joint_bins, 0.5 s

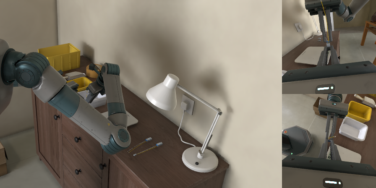R joints -1 47 13 127 77 -95 149, 454 -357 145, 27 46 -85, 87 -50 0, 12. L joints 50 -7 -72 57 -57 60 -88, 468 -335 111, -49 -84 -23, -87 50 0, 12. Torso joints 772. Camera -1080 -758 1114, 86 8 -50, 14 -99 8

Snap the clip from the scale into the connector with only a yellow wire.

130 131 129 129 132 125 132 1 127 128 129 128 129 128 126 0 128
